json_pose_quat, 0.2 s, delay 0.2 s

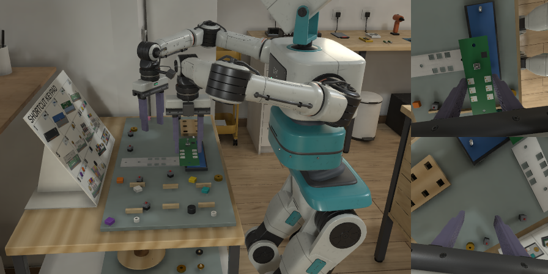R 526 -184 71, -1 0 -100, 66 75 0, 66. L 411 37 82, 0 1 -100, -100 0 0, 57. Base. Camera 460 1183 653, -8 -90 -42, -100 8 1
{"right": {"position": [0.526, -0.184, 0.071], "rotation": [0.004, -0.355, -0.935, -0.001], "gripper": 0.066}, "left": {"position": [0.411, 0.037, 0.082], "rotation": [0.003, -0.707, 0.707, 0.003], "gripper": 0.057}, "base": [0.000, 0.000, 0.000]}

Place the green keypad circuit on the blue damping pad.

{"right": {"position": [0.592, -0.255, 0.058], "rotation": [0.000, -0.160, -0.987, -0.001]}, "left": {"position": [0.388, -0.031, 0.071], "rotation": [-0.001, -0.707, 0.708, 0.000], "gripper": 0.051}}
